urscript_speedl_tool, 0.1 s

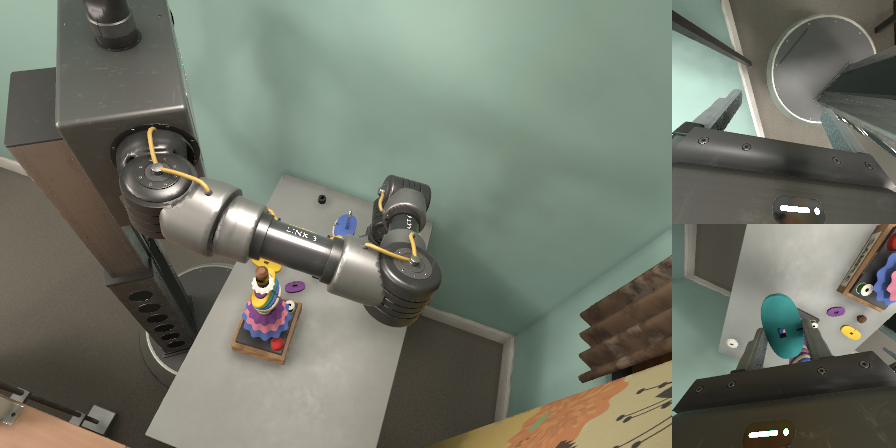R 184 952 492, 1 100 0, -93 1 -36, 48. L -360 1298 774, 35 93 -12, -68 16 -72, 110. Base. Camera 1967, 8 84 53, 100 -9 0

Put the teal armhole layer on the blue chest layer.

speedl(in_tool([-0.139, 0.045, -0.133, -0.09, 0.03, 1.09]), a=5) # right
rq_move(150) # right
speedl(in_tool([0.000, 0.000, 0.000, 0.00, 0.00, 0.00]), a=5) # left
rq_move(0) # left
set_base([0.000, 0.000, 0.00])
